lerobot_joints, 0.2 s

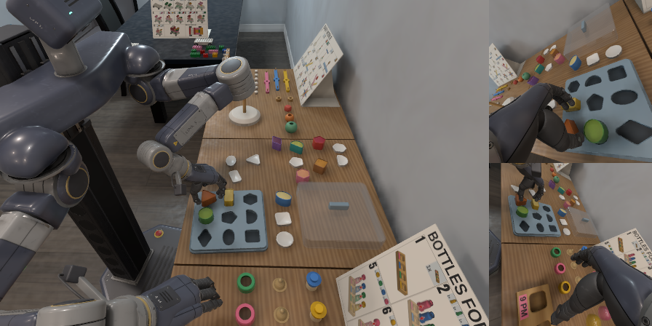R joints 85 81 -63 93 111 -93 -47, 400 -361 212, 0 0 -100, 50 86 0, 96, tips 15 -12 123, 21 106 124, 4 106 125, -13 107 122, -28 104 102. L joints -9 101 -106 111 81 -106 156, 324 2 98, 0 2 -100, -78 -62 -1, 52, tips 15 -13 124, 24 -80 125, 7 -81 125, -10 -41 66, -21 -39 60. Torso joints 479. Camera 564 -514 759, -17 71 -68, 97 22 -2
{"right_j1.pos": 84.7, "right_j2.pos": 80.8, "right_j3.pos": -63.2, "right_j4.pos": 93.5, "right_j5.pos": 110.9, "right_j6.pos": -93.1, "right_j7.pos": -47.4, "right_grip.pos": 100, "right_thumb_x.pos": 15.0, "right_thumb_y.pos": -12.0, "right_thumb_z.pos": 123.1, "right_index_x.pos": 21.1, "right_index_y.pos": 105.6, "right_index_z.pos": 124.2, "right_middle_x.pos": 4.0, "right_middle_y.pos": 106.2, "right_middle_z.pos": 125.3, "right_ring_x.pos": -12.5, "right_ring_y.pos": 106.7, "right_ring_z.pos": 121.6, "right_little_x.pos": -28.1, "right_little_y.pos": 104.4, "right_little_z.pos": 102.2, "left_j1.pos": -9.0, "left_j2.pos": 101.0, "left_j3.pos": -105.9, "left_j4.pos": 110.8, "left_j5.pos": 80.8, "left_j6.pos": -106.3, "left_j7.pos": 156.1, "left_grip.pos": 54, "left_thumb_x.pos": 15.2, "left_thumb_y.pos": -13.2, "left_thumb_z.pos": 124.5, "left_index_x.pos": 23.8, "left_index_y.pos": -80.3, "left_index_z.pos": 125.5, "left_middle_x.pos": 6.6, "left_middle_y.pos": -80.6, "left_middle_z.pos": 125.5, "left_ring_x.pos": -10.2, "left_ring_y.pos": -40.6, "left_ring_z.pos": 65.6, "left_little_x.pos": -21.1, "left_little_y.pos": -39.0, "left_little_z.pos": 59.8, "t1.pos": 478.8}

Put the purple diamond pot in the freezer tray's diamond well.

{"right_j1.pos": 84.7, "right_j2.pos": 80.6, "right_j3.pos": -63.4, "right_j4.pos": 93.7, "right_j5.pos": 110.8, "right_j6.pos": -93.0, "right_j7.pos": -47.3, "right_grip.pos": 100, "right_thumb_x.pos": 14.9, "right_thumb_y.pos": -11.9, "right_thumb_z.pos": 123.1, "right_index_x.pos": 21.1, "right_index_y.pos": 105.6, "right_index_z.pos": 124.3, "right_middle_x.pos": 3.9, "right_middle_y.pos": 106.2, "right_middle_z.pos": 125.3, "right_ring_x.pos": -12.6, "right_ring_y.pos": 106.7, "right_ring_z.pos": 121.6, "right_little_x.pos": -28.2, "right_little_y.pos": 104.3, "right_little_z.pos": 102.2, "left_j1.pos": -2.9, "left_j2.pos": 105.2, "left_j3.pos": -108.7, "left_j4.pos": 115.2, "left_j5.pos": 80.8, "left_j6.pos": -101.2, "left_j7.pos": 154.3, "left_grip.pos": 54, "left_thumb_x.pos": 15.3, "left_thumb_y.pos": -13.2, "left_thumb_z.pos": 124.5, "left_index_x.pos": 23.6, "left_index_y.pos": -80.0, "left_index_z.pos": 125.5, "left_middle_x.pos": 6.6, "left_middle_y.pos": -80.5, "left_middle_z.pos": 125.5, "left_ring_x.pos": -10.3, "left_ring_y.pos": -40.6, "left_ring_z.pos": 64.8, "left_little_x.pos": -20.8, "left_little_y.pos": -38.9, "left_little_z.pos": 59.8, "t1.pos": 480.4}
